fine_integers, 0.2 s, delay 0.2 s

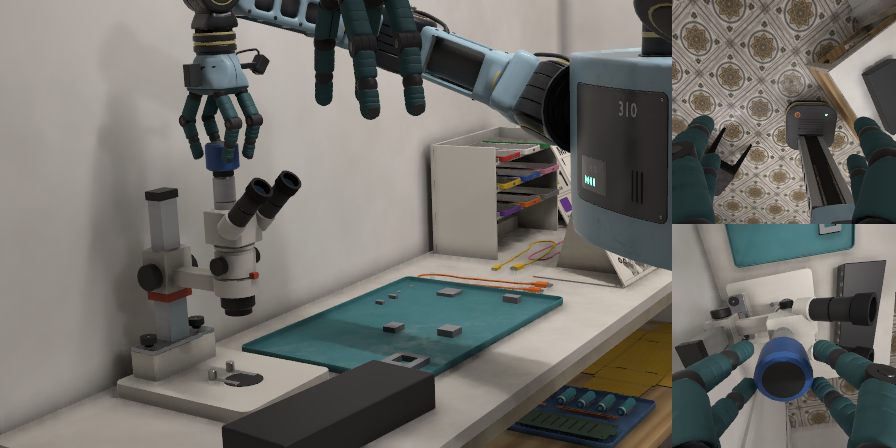R 504 -408 362, 0 0 -100, -48 88 0, 48, tips 19 -32 131, 19 32 131, -19 32 131, -19 -32 131. L 495 237 484, 0 0 -100, 0 -100 0, 112, tips 19 66 131, 19 -66 131, -19 -66 131, -19 66 131. Base. Camera 773 1108 567, -27 -94 -20, -96 28 -5
50392,-40789,36174,7773,-30428,-52,4819,1856,-3232,13091,1857,3207,13099,-1857,3213,13109,-1857,-3240,13075,49476,23729,48419,-31411,-1,38,11170,1856,6610,13104,1857,-6612,13102,-1857,-6611,13103,-1857,6613,13101,0,0,0

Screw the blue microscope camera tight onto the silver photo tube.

50416,-40712,36236,20068,-24125,-7,4816,1856,-3228,13094,1857,3198,13105,-1857,3215,13049,-1857,-3188,13035,49458,23741,48437,-31402,2,28,11170,1856,6610,13104,1857,-6612,13102,-1857,-6611,13103,-1857,6613,13101,-6,-3,-2
